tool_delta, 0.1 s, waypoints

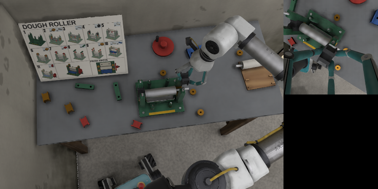R 178 975 393, -17 99 -1, 98 17 14, 28, tips 0 -27 201, 13 10 200, -14 10 200. Base. Camera 1179, 0 95 31, 100 0 0

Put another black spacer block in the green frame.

R498502521500500500485t500520495i494486496m506485496 B500500500
